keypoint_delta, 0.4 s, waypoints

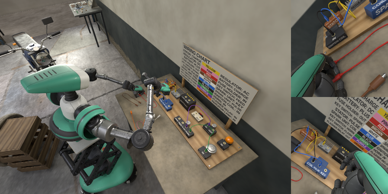R 54 761 746, -5 100 7, 85 0 53, 14, tips 17 26 106, 18 67 107, 7 43 74, -10 40 66, -21 39 59. L -135 988 970, -2 100 3, -81 0 -59, 8, tips 18 -30 106, 18 -63 107, 6 -43 74, -10 -40 66, -22 -39 59. Base. Camera 984, -6 72 69, 100 8 0

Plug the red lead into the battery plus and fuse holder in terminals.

R500500500504500503497500498t501500499i500500500m500500500r500500500l500500500 L500502500505500504493500495t499495500i500505500m500500500r500500500l500500500
